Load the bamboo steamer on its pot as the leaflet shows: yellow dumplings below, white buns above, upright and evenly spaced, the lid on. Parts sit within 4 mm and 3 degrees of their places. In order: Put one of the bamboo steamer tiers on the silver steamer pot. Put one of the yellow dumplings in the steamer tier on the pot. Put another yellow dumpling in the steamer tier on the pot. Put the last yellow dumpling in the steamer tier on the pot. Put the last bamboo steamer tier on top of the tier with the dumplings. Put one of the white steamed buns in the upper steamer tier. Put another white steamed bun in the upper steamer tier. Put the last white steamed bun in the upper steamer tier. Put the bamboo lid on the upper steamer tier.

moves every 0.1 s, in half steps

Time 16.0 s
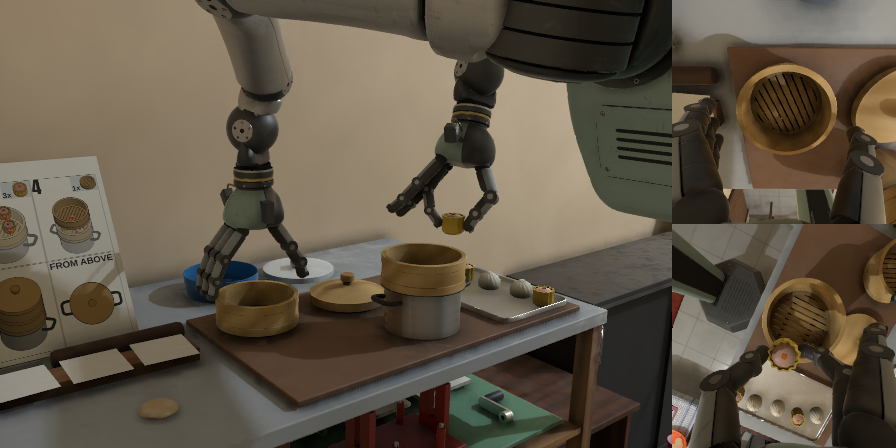C514 R540558509483594471408495539030t500475645i523593637m500523646r477593637e626472545 L466581506500600500584500554126t500583641i523419643m500419643r477420643e471474439

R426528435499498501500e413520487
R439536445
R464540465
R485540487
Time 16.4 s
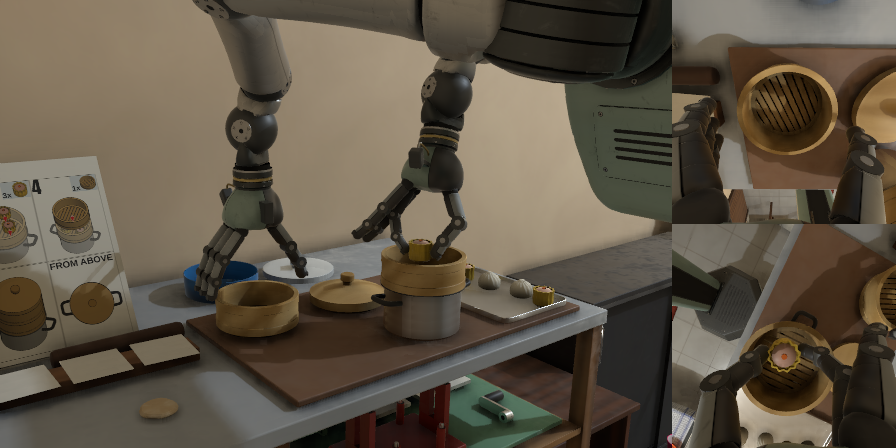C514 R528566499483594470408496538030t500475645i523593637m500523646r477593637e610476543 L466581506500600500584500554126t500583641i523419643m500419643r477420643e471474439

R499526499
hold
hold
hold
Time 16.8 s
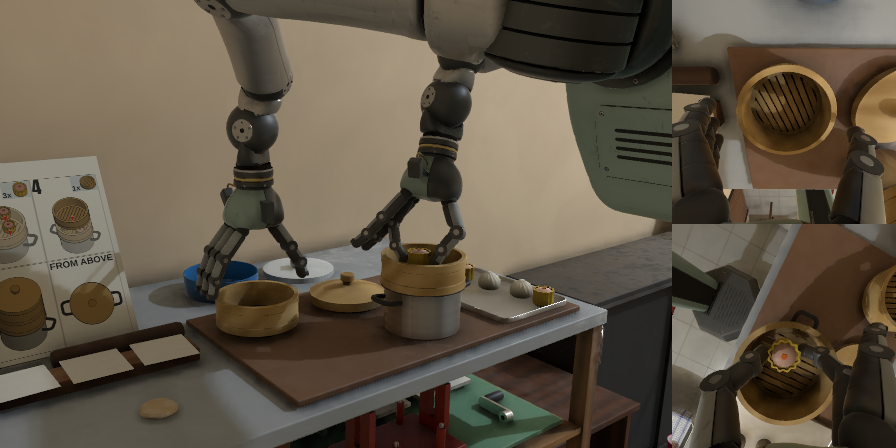C514 R528568499482594470408495538030t500475645i523593637m500523646r477593637e609479543 L466581506500600500584500554126t500583641i523419643m500419643r477420643e471474439

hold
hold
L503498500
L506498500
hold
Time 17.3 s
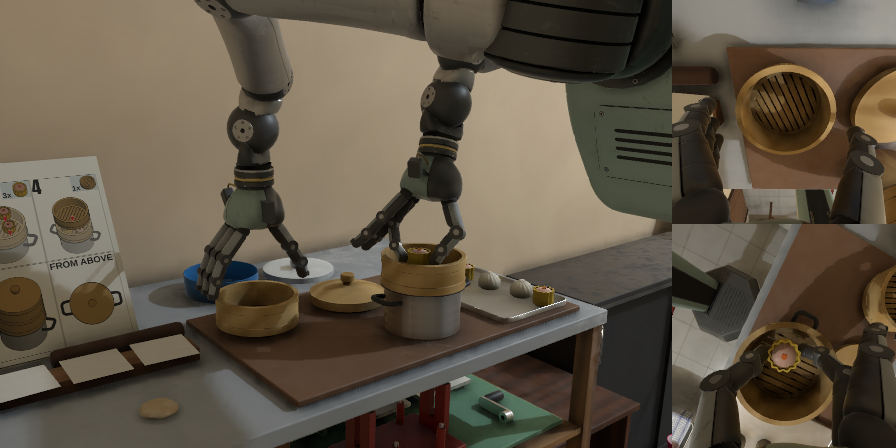C514 R528568499482594470408495538030t500475645i523593637m500523646r477593637e609479543 L466581506500600500584500554126t500583641i523419643m500419643r477420643e471474439

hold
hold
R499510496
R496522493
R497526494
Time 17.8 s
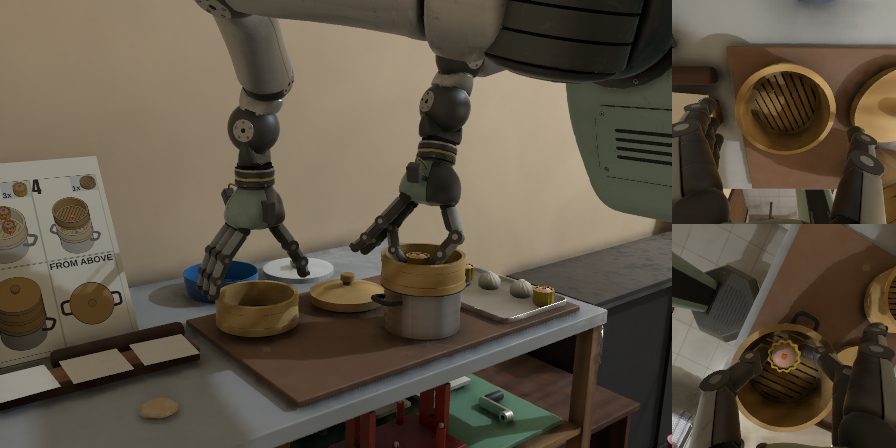C514 R528571499483594470408495538030t500475645i523593637m500523646r477593637e608480542 L467581506500600500584500554126t500583641i523419643m500419643r477420643e471474439

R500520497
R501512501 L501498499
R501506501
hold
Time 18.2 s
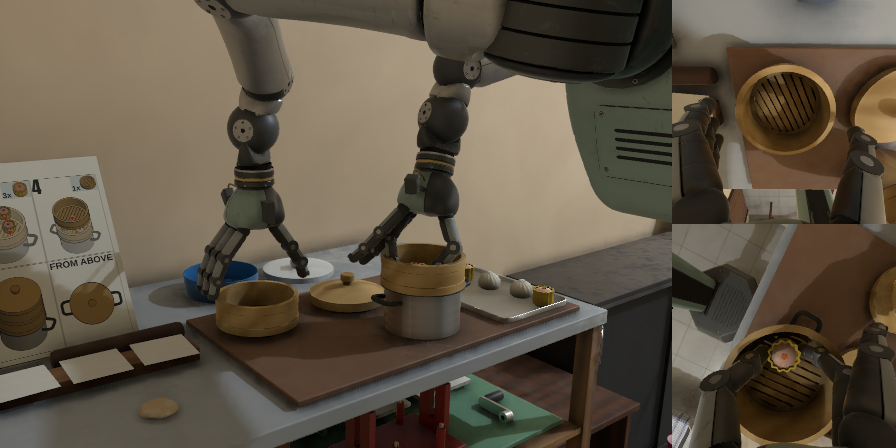C514 R527574499482594470408495538030t500475645i523593637m500523646r477593637e607482542 L466581506500600500584500554126t500583641i523419643m500419643r477420643e471474439

hold
hold
Rt500501500i500502498m500498500r500501500
Rt500501500i500501500m500499500
Rt500499500m500501500
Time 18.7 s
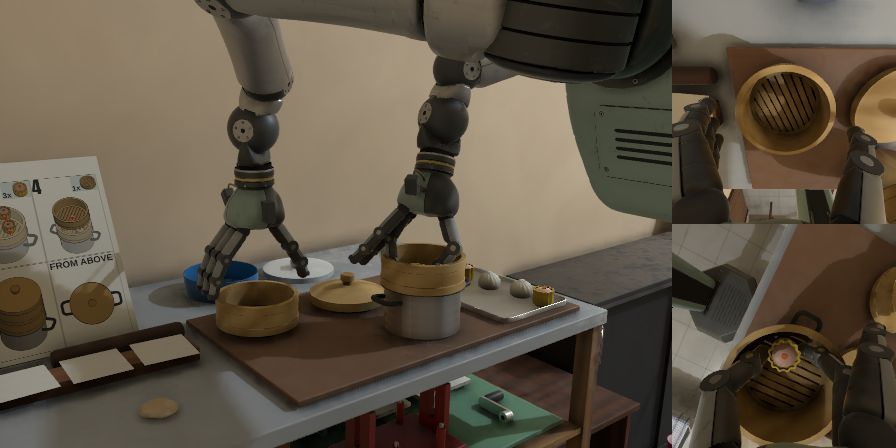C514 R527574499482594470408495538031t500475645i523592638m500523647r477593637e607483542 L466581506500600500584500554126t500583641i523419643m500419643r477420643e471474439

Rt500499500
Rt500498500i500501500m500502500r500498502
Ri500498501
Ri500498501m500502500
